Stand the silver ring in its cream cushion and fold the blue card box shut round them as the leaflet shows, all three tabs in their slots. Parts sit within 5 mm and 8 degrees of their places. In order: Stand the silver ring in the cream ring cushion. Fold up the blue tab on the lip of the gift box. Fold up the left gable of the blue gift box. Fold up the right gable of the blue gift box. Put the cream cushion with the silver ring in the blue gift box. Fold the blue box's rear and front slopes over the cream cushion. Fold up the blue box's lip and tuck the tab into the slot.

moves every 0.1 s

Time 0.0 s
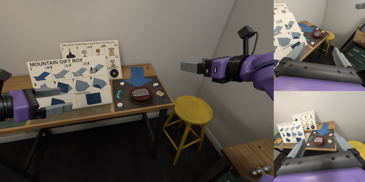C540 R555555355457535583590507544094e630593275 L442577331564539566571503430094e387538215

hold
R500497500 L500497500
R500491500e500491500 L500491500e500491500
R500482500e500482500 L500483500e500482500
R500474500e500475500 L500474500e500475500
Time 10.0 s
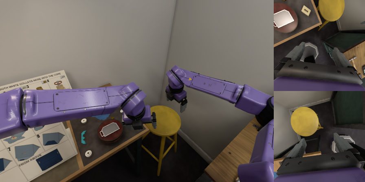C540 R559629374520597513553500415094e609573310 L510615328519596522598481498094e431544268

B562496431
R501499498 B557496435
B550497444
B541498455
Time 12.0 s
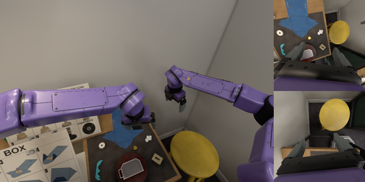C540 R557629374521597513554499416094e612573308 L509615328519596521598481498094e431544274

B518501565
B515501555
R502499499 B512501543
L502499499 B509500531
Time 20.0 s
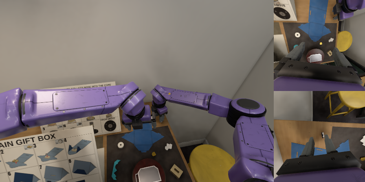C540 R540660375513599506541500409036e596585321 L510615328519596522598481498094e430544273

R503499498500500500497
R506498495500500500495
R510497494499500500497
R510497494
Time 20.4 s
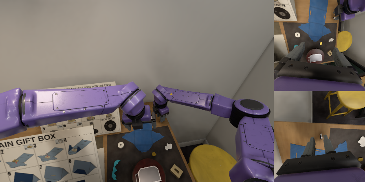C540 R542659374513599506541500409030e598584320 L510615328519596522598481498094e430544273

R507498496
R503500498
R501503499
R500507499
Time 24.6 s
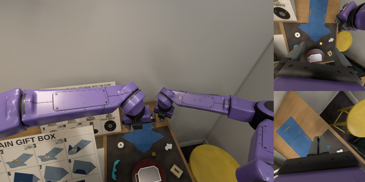C540 R540649365505598521593503463008e608579313 L510615328519596522598481498094e430544273

R493496482505457498500
R493496482505457499500
R493496482505457499500
R492496482504457499500
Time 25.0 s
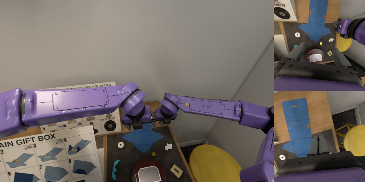C540 R538648359494596527599502515008e614579307 L510615328519596522598481498094e430544273

R492496482504460498500
R495497487503472499500
hold
hold
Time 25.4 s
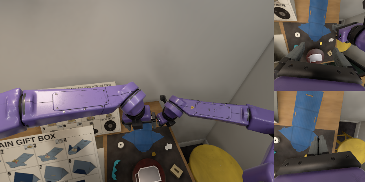C540 R537647355486595528589500545008e618579303 L510615328519596522598481498094e430544273

hold
hold
B500500496
B500500485
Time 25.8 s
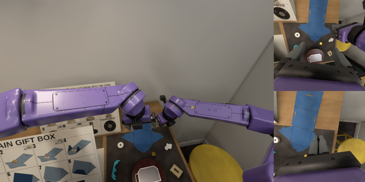C540 R537647354486595527589500545008e618579303 L510615328519596522598481498094e430544273

B500500469
L502500500 B500500453
R503500500 B500500442
B500500434
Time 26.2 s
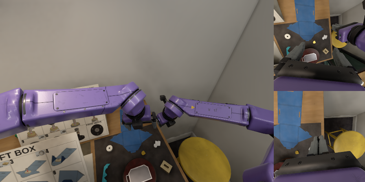C540 R537647354486595527589500545008e616579305 L510615328519596522598481498094e429544271

L501500499 B500500431
R500500499 B500500432
B500500438
B500500448
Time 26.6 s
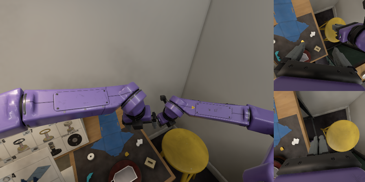C540 R537647354486595527589500545008e616579305 L510615328519596522598481498094e429544272

B500500461
R498499500 B500500476
hold
R497499500500500499500 L497499500
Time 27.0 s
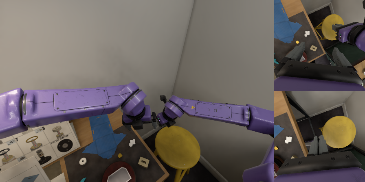C540 R537647354486595527589500545008e618579303 L510615328519596522598481498094e430544273

hold
hold
hold
hold
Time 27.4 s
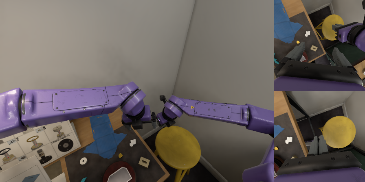C540 R536647354487595527589500545008e618579303 L510615328519596522598481498094e430544273

R487499480494489502500 L484511492500495502481
R473499461488478503500 L466523483499490504462
R463498446484469504500 L453531477499487506500
R462497443483467504500 L450532475499486506480
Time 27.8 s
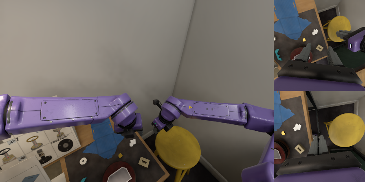C540 R529647344480597513578508562008e616579305 L501621324513597523599485507056e424542271

R462497442483467505500 L451532475499485506500
R465497442483468505500 L452533475498485507481
R470501444484470505500 L452533475498485507500
R477506448485474504500 L452533475499485507481e485495489
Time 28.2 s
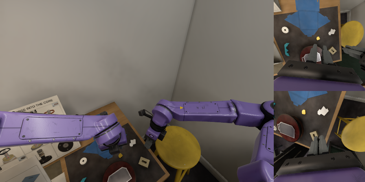C540 R516647321475595482544527585008e610578311 L482634314500597522596493528004e417541266

R490515458490483503500 L451532474499485507500e487496490
R501521468494491502500 L454530476499486506500e489498492
R506517481 L469521483499491504500
L485510491
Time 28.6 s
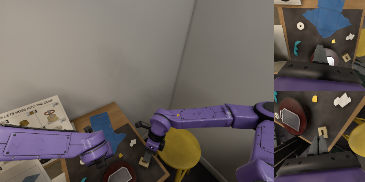C540 R516653311476593472534535588008e609580313 L468644306492597521591499541000e413541264

L496503497
R500501500
hold
R499501501
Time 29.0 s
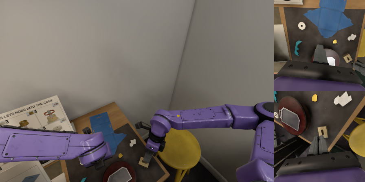C540 R516653311476593472534535587008e609580312 L467644306491597521591500542000e412541263

R495506504495500502500
R491512507490499504500
R491516508489499504500
R493516507492499503500
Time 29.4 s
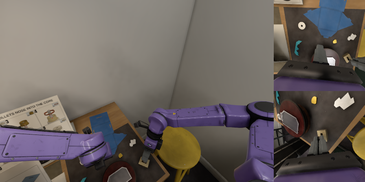C540 R513657313473589463531545584008e606582315 L467644306491597521591500542000e412541263

R497514504
R499511501
R500507499
hold
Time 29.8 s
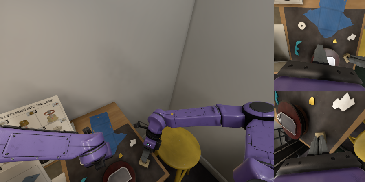C540 R513660314472588461531547583008e604583316 L467644306491597521591500542000e412541264

hold
hold
R500502500
R500500500
R501500502
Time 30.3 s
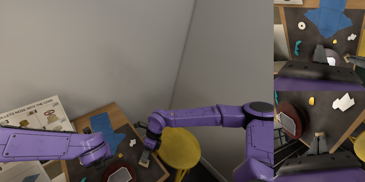C540 R513660314472588460531547583008e604583316 L467644306491597521591500541000e412541263

R502500503502500499500
R501500503509500497500
R500500501517500494500e498497501
R500501499523500491500
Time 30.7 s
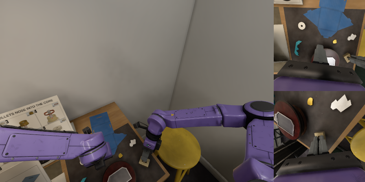C540 R513660314475592469532538587008e604582316 L467644306491597521591500541000e412541263

R500501498525500490500
R500502499524500490500
R499503500523500492500
R499502500516501495500
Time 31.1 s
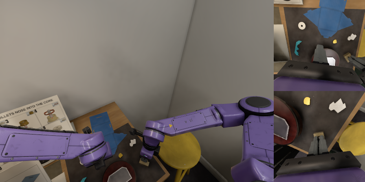C540 R513660314486599497535507594008e600580319 L467644306491597521591500542000e412541263

hold
hold
hold
hold
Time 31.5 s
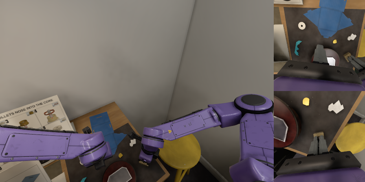C540 R513660314488599505535500593008e599579320 L467644306491597521591500542000e412541263

R500503500
R500506500500500499500
hold
hold
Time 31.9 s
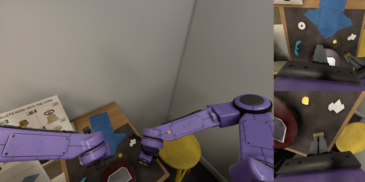C540 R513662314489599505535499594008e598579321 L467644306491597521591500542000e412541263

hold
R500502500500500500514
R500502500500500500503
R500502500500500500509
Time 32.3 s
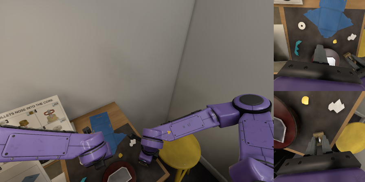C540 R513662314489599505536499593011e598579321 L467644306491597521591500542000e412541263

hold
hold
hold
R499490501500499501504
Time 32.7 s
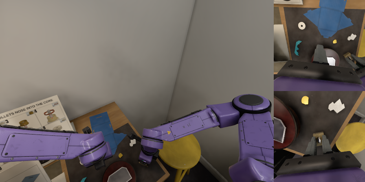C540 R513662314489599505536499593022e598579321 L467644306491597521591500542000e412541263

R497472503
R489462511500494505512
R477464521499487511500
R465475531499480518514
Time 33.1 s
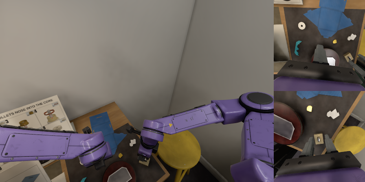C540 R510652317483598504529501596038e600576320 L467644306491597521591500542000e412541263

R458484538499475522500
R456490540499473525513
R455491541499472526500e491516506
R455492540500472526513e485520509
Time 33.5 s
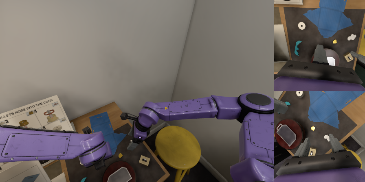C540 R494647330457590492496507600065e598578320 L467644306491597521591500542000e412540263

R455491539500472526500e477525512
R453496531500475524506e469525514
R449505517500480520500
R456509505500486514500
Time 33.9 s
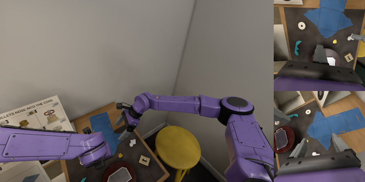C540 R478645341439575475464502593084e588587325 L467644306491597521591500542000e412541263

R473508498500493508500
R489503498
hold
hold
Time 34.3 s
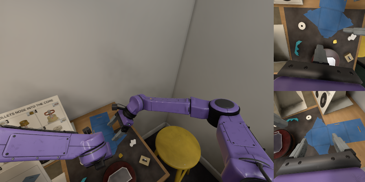C540 R471647341436571471458500591084e583590327 L467644306491597521591500542000e412541263

hold
hold
R495512496498500504500
R491522493496499509500
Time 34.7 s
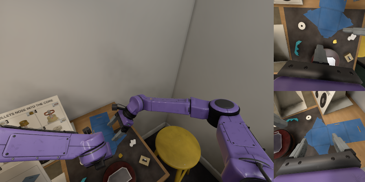C540 R471648341435570471458500591084e583591326 L467644306491597521591500542000e412541263

R489530491495499512500
R489531492495500512500 L501500502500499501500
R491528493496500509500 L506503508500496501500
R493525495497500506500 L512505515500492500500
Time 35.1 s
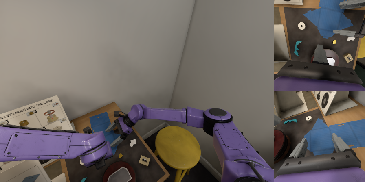C540 R467659338427559466458500591084e581602324 L468644307490597521590500543000e413541264

R497520498 L516507520500490500500
R499517500499500502500 L517507522500489500500
R501510505500497501500 L518507522500489500500
R501504510500493500500 L518506522500489500500
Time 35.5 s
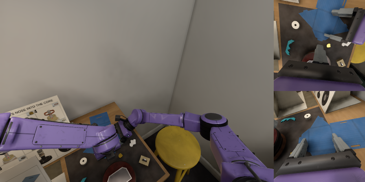C540 R466664338425555464457500590084e578606323 L473647314487597519584501554000e420545271

R502503513500490499500 L517507522500489500500
R501503516500489499500 L516508523500489500500
R501504516500489499500 L516508524500489500500
R502503515500489499500 L516507522500490500500
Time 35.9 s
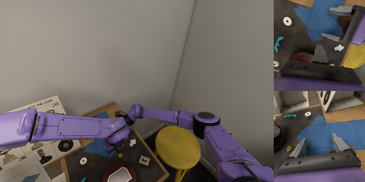C540 R466664343430555455446500584084e571606325 L479649322484597516576501565000e428550276

R503504514500489499500 L512504515501493499500
R502504514501489499500
R502504515501489499500
R502503514501490499500 L499500501500500500500
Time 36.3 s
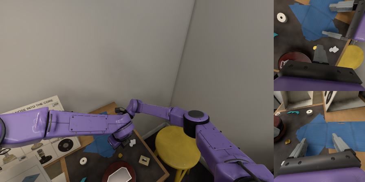C540 R467664348437555446435500576084e561605326 L482650326484597516571500570000e431553278

R502503510501493499500
R501503505
hold
hold
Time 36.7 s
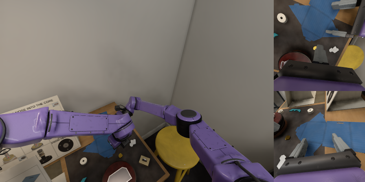C540 R467664350440555442430500572084e555605326 L482650326484597516571500570000e432553278

L500500500
Le503497499
Le510489497
Le519482495
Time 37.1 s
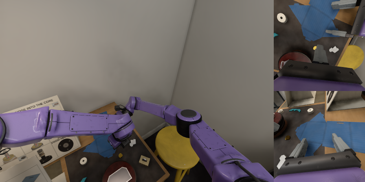C540 R467664350440555442430500572084e556605326 L482650326484597516571500570000e433551278

Le525477493
Le529477491
Le528479491
hold
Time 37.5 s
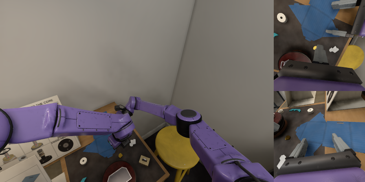C540 R467664350440555442430500572084e555605326 L482650326484597516571500570000e442543275

hold
hold
hold
R500496501 L487508494497505498500
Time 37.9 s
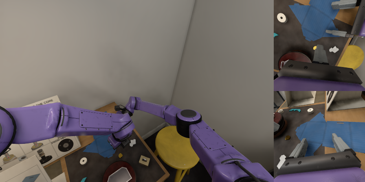C540 R467664350440555442430500572084e556605326 L482650326484597516571500570000e444542275

R500490501 L475515487494510496500
R500489501 L466520482492513494500e461506498
L464520480492513493500e460507497
L463520480491513493500
